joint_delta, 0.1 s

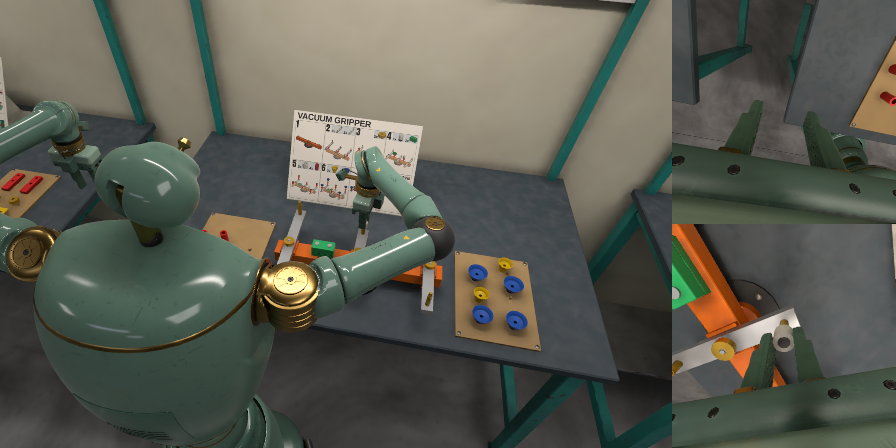R joints 98 58 -95 96 -122 104 106, 498 -336 142, 0 0 -100, 98 -19 0, 21. L joints 128 79 -109 115 142 -121 76, 391 402 242, 0 0 -100, -1 -100 0, 45. Torso joints 338. Base. Camera -360 -377 1019, 69 10 -72, 17 -99 3

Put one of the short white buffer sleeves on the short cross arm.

R483499501498498482508490 B500500500
